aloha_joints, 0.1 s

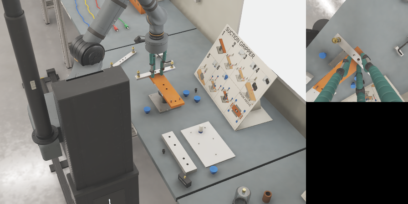R joints 28 48 36 114 -8 34 6, 288 -405 106, 1 0 -100, 100 -1 1, 36. Torso joints 849. Base. Camera -1055 227 1273, 67 -31 -67, -41 -91 0
[0.482, 0.832, 0.632, 1.994, -0.143, 0.596, 0.101, 0.28, 0.849, 0.000, 0.000, 0.000]

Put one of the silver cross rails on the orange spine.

[0.483, 0.831, 0.632, 1.994, -0.143, 0.596, 0.093, 0.36, 0.849, 0.000, 0.000, 0.000]
